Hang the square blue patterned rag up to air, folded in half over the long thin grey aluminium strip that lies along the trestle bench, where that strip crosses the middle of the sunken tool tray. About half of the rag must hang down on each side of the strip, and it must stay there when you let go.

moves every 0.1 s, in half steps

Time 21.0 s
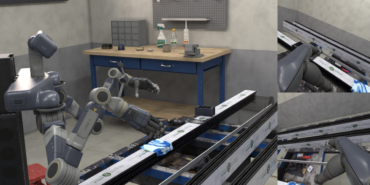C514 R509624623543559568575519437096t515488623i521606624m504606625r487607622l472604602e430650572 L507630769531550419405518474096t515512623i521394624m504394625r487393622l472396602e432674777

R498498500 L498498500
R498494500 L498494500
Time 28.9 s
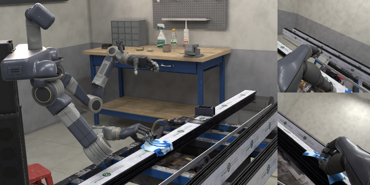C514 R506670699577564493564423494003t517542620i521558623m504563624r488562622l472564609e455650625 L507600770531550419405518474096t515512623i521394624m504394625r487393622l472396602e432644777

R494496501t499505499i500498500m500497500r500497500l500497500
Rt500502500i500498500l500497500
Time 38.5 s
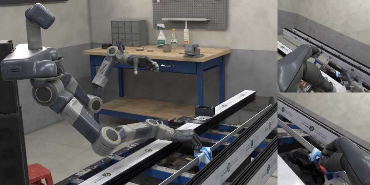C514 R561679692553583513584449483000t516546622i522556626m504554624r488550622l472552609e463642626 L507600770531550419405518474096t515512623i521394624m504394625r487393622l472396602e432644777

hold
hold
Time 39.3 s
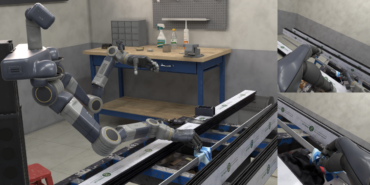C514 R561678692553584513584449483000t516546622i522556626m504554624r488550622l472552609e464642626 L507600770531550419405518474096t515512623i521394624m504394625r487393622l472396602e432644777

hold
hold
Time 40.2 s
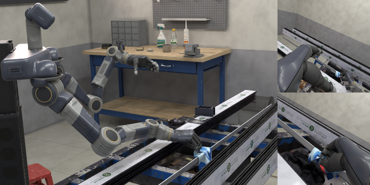C514 R560679692553583513584449483000t515544622i521556625m504555624r488553622l472555609e463643626 L507600770531550419405518474096t515512623i521394624m504394625r487393622l472396602e432644777

R492502499t500484502i500508500m500509501r500511500l500508500
R492502499t500491502i500505501m500504501r500505500l500507500
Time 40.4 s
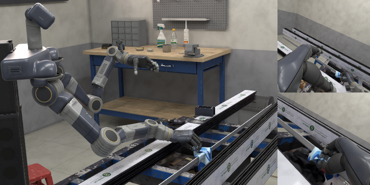C514 R559679692553583513584449483008t515536624i521559625m504559625r488559622l472559609e463643626 L507600770531550419405518474096t515512623i521394624m504394625r487393622l472396602e432644777

R492502499t500491500i500508500m500507500r500508500l500508500
R492502501t500497500i500503500m500503500r500503500l500506500
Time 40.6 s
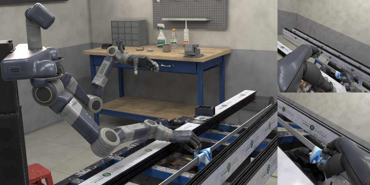C514 R559680692553584513584449483017t515530625i521563626m504562625r488563622l472564609e462643626 L507600770531550419405518474096t515512623i521394624m504394625r487393622l472396602e432644777

R494502501t500494500i500507500m500507500r500507500l500508500
R494500501t500498500i500503500m500503500r500503500l500504500
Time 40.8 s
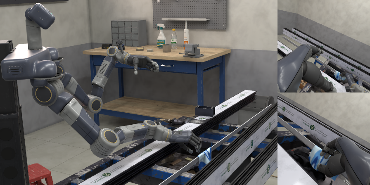C514 R558680693553583513584449483023t515528624i521566626m504566625r488566622l472568609e462644626 L507600770531550419405518474096t515512623i521394624m504394625r487393622l472396602e432644777

R489486502t500490500i500510500m500510500r500510500l500511500
R485470504t500483500i500516500m500515500r500515500l500516500
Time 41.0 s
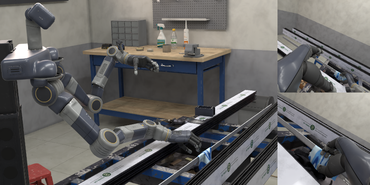C514 R557679693553583513584449483029t515525624i521569626m504569625r488569622l472572609e462644626 L507600770531550419405518474096t515512623i521394624m504394625r487393622l472396602e432644777

R481456505t500476500i500523500m500521500r500523500l500520499
R476444508t500473500i500526500m500524500r500519501l500520496
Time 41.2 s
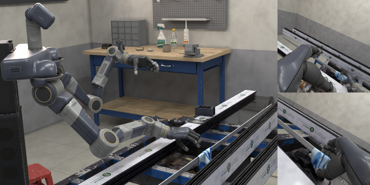C514 R555674694553583513584449483055t515512625i521583626m504581626r488582622l472585609e462644625 L507600770531550419405518474096t515512623i521394624m504394625r487393622l472396602e432644777

R470434509495498493500t501480499i500521499m500523500r500525500l500517494e508490491
R468430509488498486500t500485498m500517500l500512495e509490493
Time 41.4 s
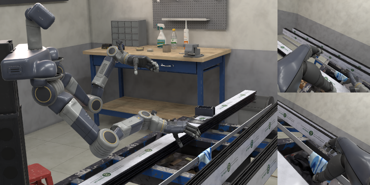C514 R552667695555582513583447484088t515495625i521600626m504597626r488596623l472597606e462643624 L507600770531550419405518474096t515512623i521394624m504394625r487393622l472396602e432644777

R466424511483500481500i500506498r500511499l500508496e508490499
R462420512482500477500r500503499e510490504
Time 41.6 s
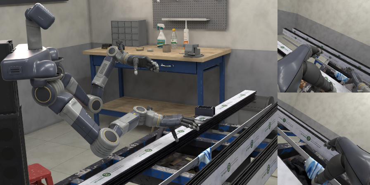C514 R549659696561579507579440488096t515489623i521604625m504605626r488606622l472603603e463642624 L507600770531550419405518474096t515512623i521394624m504394625r487393622l472396602e432644777

R462420510484500477500l500502499e512488502
R466426509483500479500e513486504
